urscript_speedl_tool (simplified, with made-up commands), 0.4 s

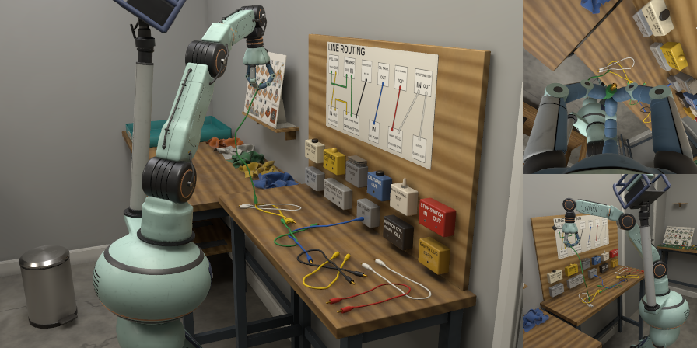R -14 293 1978, 7 100 6, 64 0 -76, 9, tips 0 -14 131, 8 9 131, -9 7 131. Base. Camera 714, -1 29 96, 100 2 0

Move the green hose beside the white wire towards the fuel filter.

speedl(in_tool([0.000, 0.000, 0.000, 0.00, 0.00, 0.00]), a=5)
rq_move(255)
set_thumb([0.000, 0.000, 0.000])
set_index([0.000, 0.000, 0.000])
set_middle([0.000, 0.000, 0.000])
set_base([0.000, 0.028, 0.000])
